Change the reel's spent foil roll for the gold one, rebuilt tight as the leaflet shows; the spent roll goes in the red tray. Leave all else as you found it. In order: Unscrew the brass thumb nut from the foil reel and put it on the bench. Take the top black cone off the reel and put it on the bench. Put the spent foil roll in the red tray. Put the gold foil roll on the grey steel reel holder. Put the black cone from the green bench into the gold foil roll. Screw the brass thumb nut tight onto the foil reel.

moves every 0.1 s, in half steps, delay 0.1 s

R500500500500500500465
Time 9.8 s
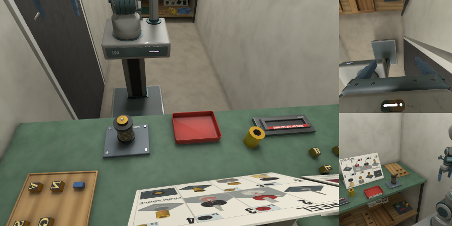C550 R400580429500600500401500487110e438491503

R506500491
R516502478
R531504457
R545506440
R557508426
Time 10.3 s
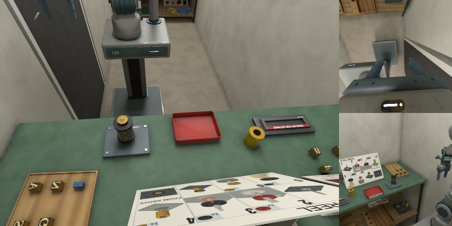C550 R405580423500600500401500487075e438490499

R564510418
R566510414
R566510411
R565510410
R564510408
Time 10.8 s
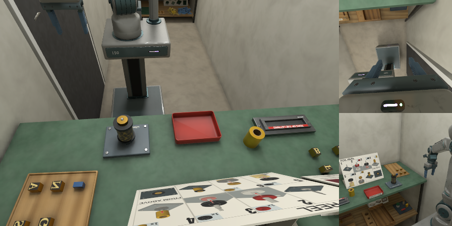C550 R421582402500600500401500487075e445490481

R562510409
R565510413
R566508414
R568508413
R565508413
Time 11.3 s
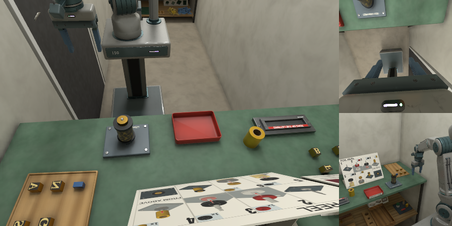C550 R439585377500600500401500487075e456495458

R564508415
R564510418e540538433
R564512415
R564512411
R562510409
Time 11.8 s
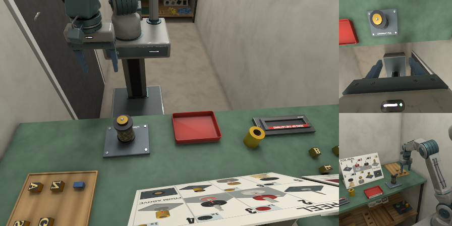C550 R454587358500600500401500486075e464503443

R555506420
R549504432
R536502448
R524504465
R515504479
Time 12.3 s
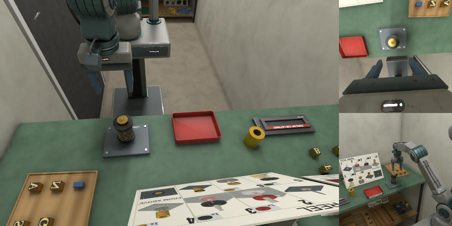C550 R467589340500600500401500487075e470517427

R509502488
hold
hold
hold
R500502497500518500471
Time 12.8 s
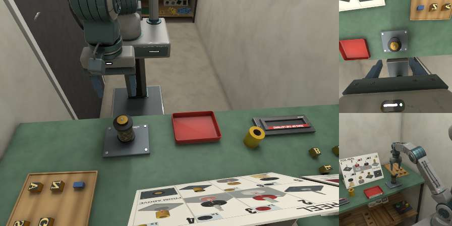C550 R468589338500600500401500487075e471518425

R501508494500540500500
R501514492500570500500
R503516490500592500500
R504520489500608500500e531524487
R503522488500614500500e532526486
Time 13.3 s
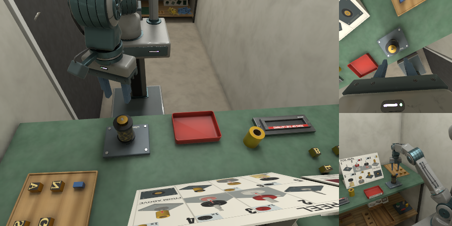C550 R469592336500600500412500548046e475522423

R503522488500616500500e529528486
R501520487500616500500
R501522487500616500500
R502522486500616500500
R503520488498616501500
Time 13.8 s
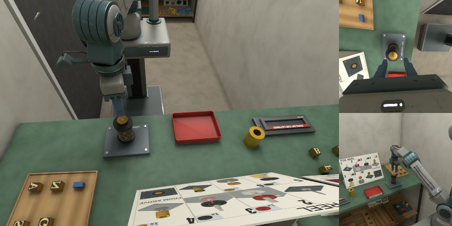C550 R469597333500600500485500599046e480528420

R501522492498616501500
R501528494500616500500
R501532494500614500500e524534489
R501534494500600500500e524532492
R502530499500580500500e521526495
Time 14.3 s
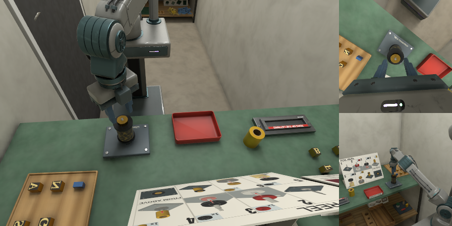C550 R470604331500600500575500566046e485535417

R500524500500550500500
R499520498500526500500
R500514497
R500508500500502500475
R501504502
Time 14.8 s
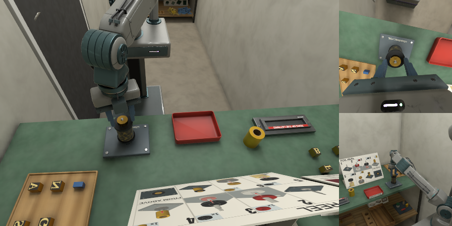C550 R470610330500600500592500538041e488540416

hold
hold
R501502502500500500500
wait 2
R500502503500456500500
R500502503500412500500
R498502501500388500500
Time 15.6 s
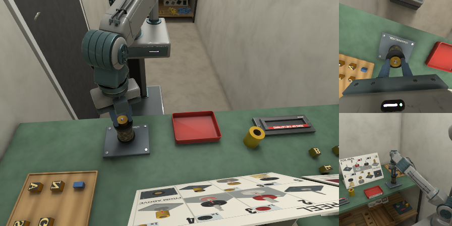C550 R470610331500600500584500555030e488539416

R498502501500386500500
R498502501500386500500e482486499
R497502500502386499500
R499502498500386500500
R499502498500386500500
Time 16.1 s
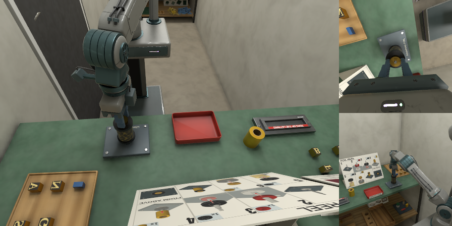C550 R470610331500600500499500600030e483535417

R498502497500386500500
R498502497500386500500
R499502496500386500500e480492497
R498502494500386500500
R500502493500386500500
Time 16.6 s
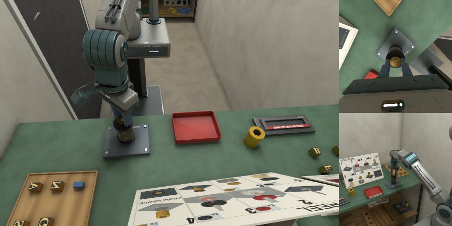C550 R470610332500600500411500545030e476531417

R500502493500388500500
R501502492497388500500
R501502492497386500500
R501502492499386498500
R502502493499386498500
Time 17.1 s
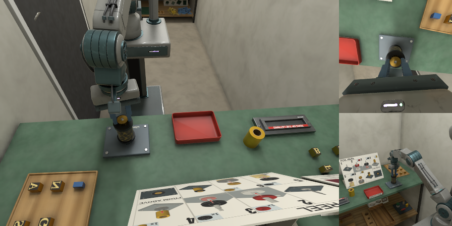C550 R469610332499600501413500450030e469528416

R504502492499386498500e480496497
R504502492499386498500e480496497
R505502494499386498500e478496497
R505502494498386497500e473496497
R506502495500386497500
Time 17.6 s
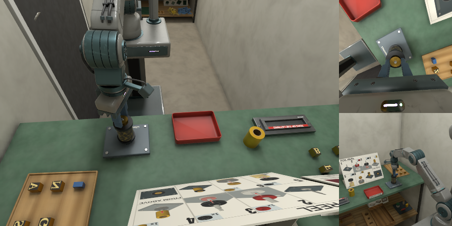C550 R469610331499600500495500400030e463527415

R508502497500386497500
R508502497500386497500
R506502498500388497500
R504502499500388497500
R506502501500394497500
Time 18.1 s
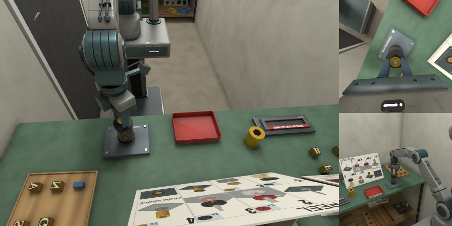C550 R469610331499600500575501434030e458527415

R506502501500430497500
R506502501502470499500
hold
hold
R500500500500500500500
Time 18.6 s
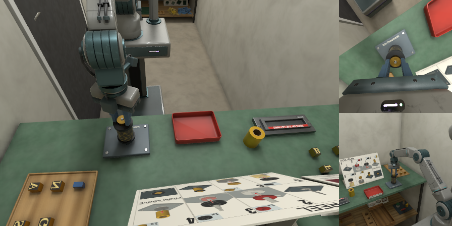C550 R469610331499600500595501470029e454527414

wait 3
R503502500500502500514
R504502502500512500510
R504502502500550500500
R500500500499590498500
R498500501499614498500
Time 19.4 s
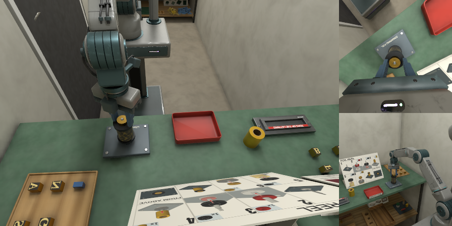C550 R470610331499600500590501457039e455527414

R498500501500618500500
R500498500500618500500
R502500499500618500500
R500500500500620500500
R500500500500620500500e532504503
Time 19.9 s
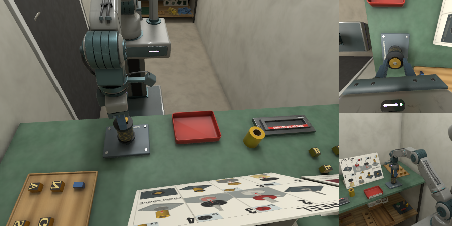C550 R470610331500600500501500400039e462527415

R500500500500618500500
R500500500500618500500
R498500501500618500500
R498500501500618500500
R501500502500618500500
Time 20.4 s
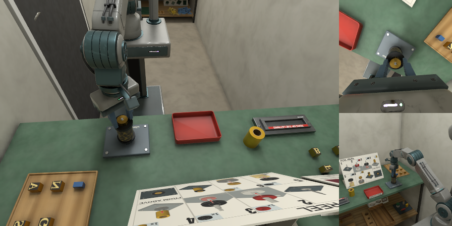C550 R470610331500600500420500441039e468528416

R500500500500620500500
R500500500500620500500e530512500
R500500500500618500500
R501500502500618500500
R498500501500618500500
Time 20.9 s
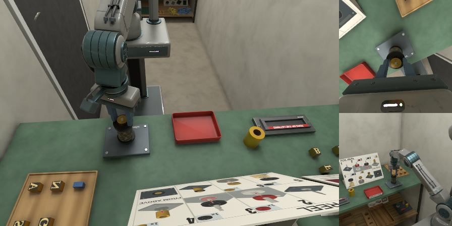C550 R470610331500600500408500540039e475530416

R497500500499620498500
R500502500500618500500e527516500
R500502500500618500500
R502500499500618500500
R500500500500620500500
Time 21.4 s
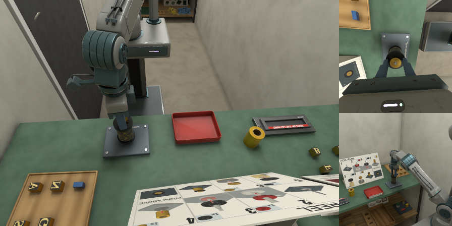C550 R470610331500600500488500599039e481534416

R500500500500620500500
R500500500500618500500e526520501
R501500502500612500484
R500500500500588500500
R500500500500550500500
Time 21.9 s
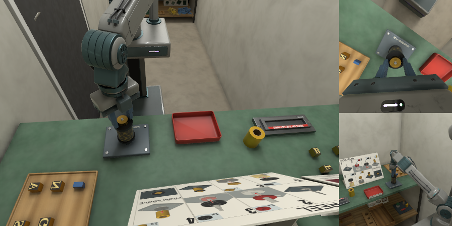C550 R470610331500600500579500561039e487538416

R500500503500482500500
R500500503500420500500
R500500503500386500500
R498500501500380500504e481486501
R498500501500378500500
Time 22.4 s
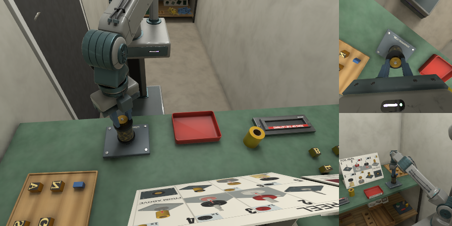C550 R470610331500600500563500578031e485536417

R500500500500378500500
R500500500500380500500
R500500500500382500500
R500502500500382500500
R500502500500380500500
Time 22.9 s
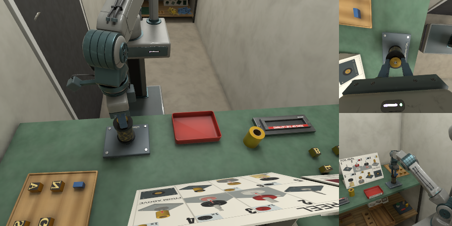C550 R470610331500600500454500589031e478532417

R500502497500380500500e479492498
R500500497500382500500
R500500497500382500500
R500500497500380500500
R500500497500380500500
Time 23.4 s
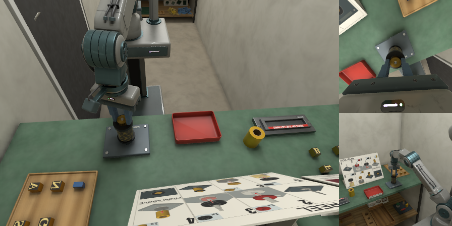C550 R470610332500600500400500505031e472529417

R500500497500382500500
R500500497500382500500
R500500497500380500500e478494497
R503500498500380500500
R503500498500382500500
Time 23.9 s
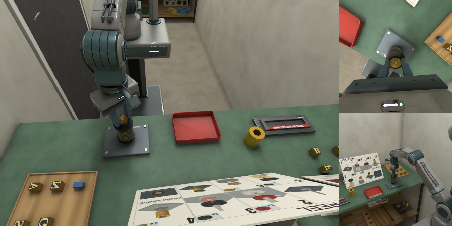C550 R469610332499600500446500416031e465527416

R504500499500382497500
R504500499500380497500
R503500500502380499500
R503500500500382500500
R503500500500382500500e479500498
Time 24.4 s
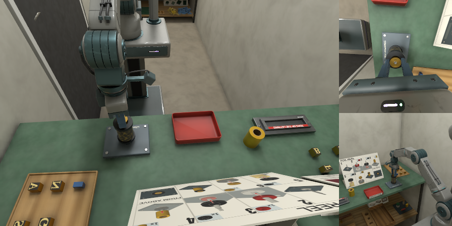C550 R469610331500600500536500407031e459526415

R503500500502386499500
R503500500502410499500
R504500502502442499500
R502500503500472500500
R502500503500490500500
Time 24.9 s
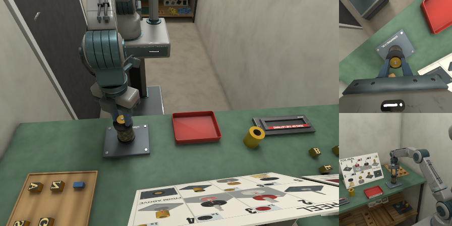C550 R469610331500600500594500465031e454527414

hold
hold
R500500500500500500500
hold
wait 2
R501500502500502500514
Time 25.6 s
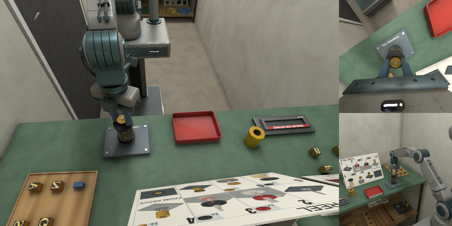C550 R469610331500600500595500470031e454527414

R504500502502510499509
R503500500502548499500
R500500500500590500500
R500500500500614500500
R498500501500620500500
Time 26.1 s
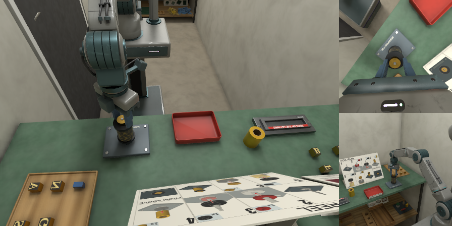C550 R470610331500600500575500433040e456527415

R498500501500620500500
R500500500500618500500
R500498500500618500500
R500500500500618500500
R500500500500618500500e534506502
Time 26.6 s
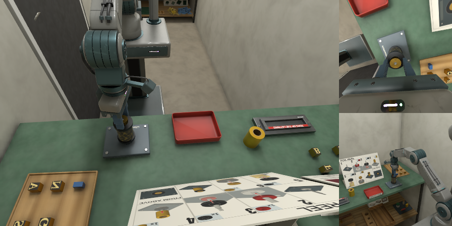C550 R470610331500600500480500402040e462527416

R500500500500620500500
R500500500500620500500
R500502500500618500500
R498502501502618499500
R500500500502618499500
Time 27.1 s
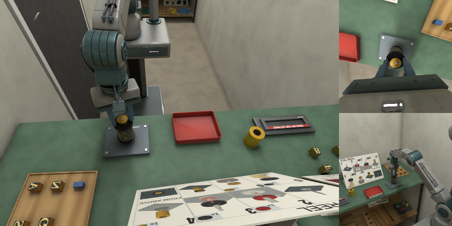C550 R470610331500600500405500468040e469528416

R500498500500618500500
R500498500500618500500
R500500500500620500500e533514501
R497502500500620500500
R502500499500618500500
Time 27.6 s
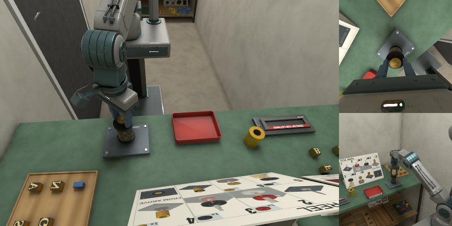C550 R470610331500600500425500566040e476531417

R500500500500618500500
R500500500500618500500
R500500500500618500500
R500500500500618500500
R500500500500620500500
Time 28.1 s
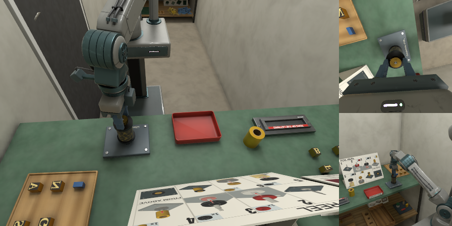C550 R470610331500600500519500598040e482534417

R500500500500620500500e526520498
R498500501500614500484
R498502501500588500500
R498500501500548500500
R498500501500480500500
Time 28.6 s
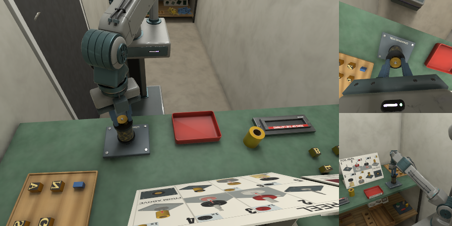C550 R470610331500600500590500544030e488538416

R500500500500420500500
R498500501500388500500
R498500501500382500500e483486500
R500500500500382500500
R500500500500380500500
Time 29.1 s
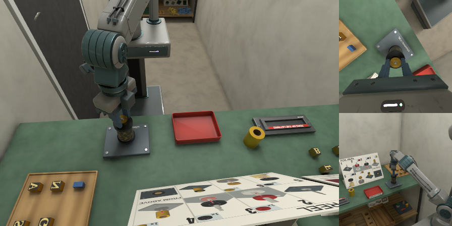C550 R470610331500600500535500594030e484535417

R500500500500380500500
R500502500500382500500
R500502500500382500500
R499502498500380500500
R499500498500380500500e479492498
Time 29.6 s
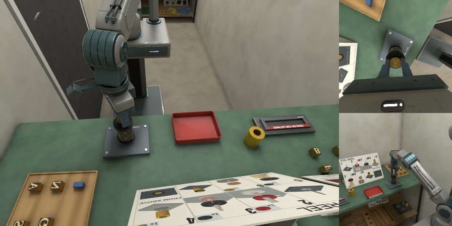C550 R470610331500600500436500577030e478531417

R500500497500382500500
R500502497500382500500
R500502497500380500500
R500502497500380500500
R502502499500382500500
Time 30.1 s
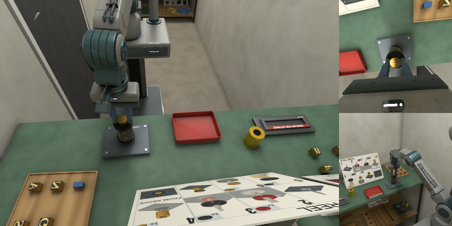C550 R470610332500600500401500483030e472529417

R502502499500382500500
R503502498500382500500
R503502498500380500500
R503502498500380500500e479498495
R503500498500380500500
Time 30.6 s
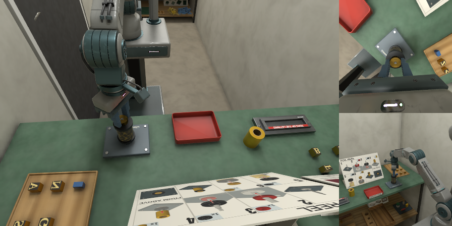C550 R469610331500600500465500407030e464527416

R503500498500382500500
R502500499502382499500
R502500499502382499500
R503500500502380499500
R504500499500386500500
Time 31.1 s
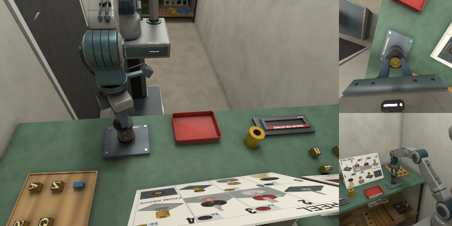C550 R469609331500600500563500422030e458527415

R504500499500410500500
R504500502502442499500
R504500502502472499500
R504500502502490499500
hold
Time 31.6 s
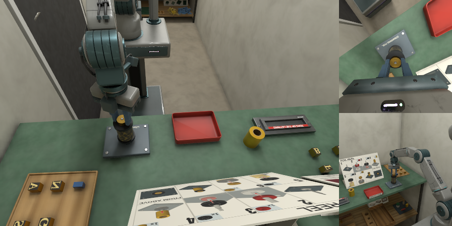C550 R469609331500600500595500469030e453527414

hold
R504502502500502500514
R504502502500510500510
R504502502502550499500e518500501
R500500500502592499500
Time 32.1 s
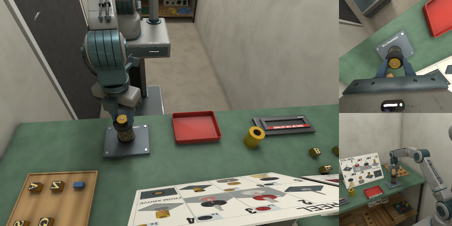C550 R470610331500600500591500458040e455527414

R500498500500614500500
R498500501500618500500
R498500501500618500500
R500500500500620500500
R500498500500620500500
